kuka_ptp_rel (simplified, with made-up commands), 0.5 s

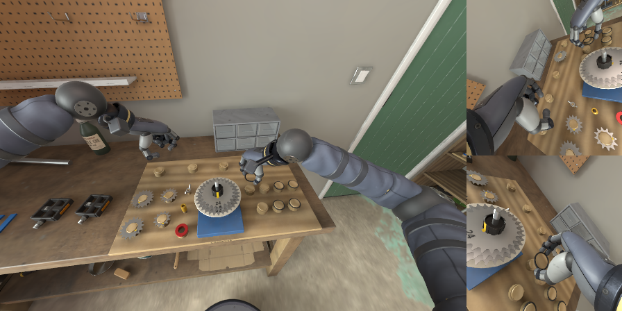R joints 69 35 -63 120 56 -82 41, 488 -44 145, 2 1 -100, 82 58 3, 37, tips 15 19 124, 24 71 125, 7 72 125, -10 40 63, -21 39 57. L joints 94 67 -77 115 93 -68 9, 498 230 226, 1 0 -100, -76 64 0, 17, tips 17 -25 107, 17 -69 108, 6 -44 75, -10 -40 66, -22 -39 60. Torso joints 703. Base. Camera 134 3 542, 75 3 -66, 3 -100 0

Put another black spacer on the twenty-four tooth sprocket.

R: PTP_REL {A1 10.57, A2 -14.05, A3 0.21, A4 0.14, A5 4.40, A6 -11.78, A7 12.81}
R: GRIP(21.9)
L: PTP_REL {A1 -0.05, A2 -0.03, A3 -0.04, A4 0.01, A5 -0.08, A6 0.06, A7 0.03}
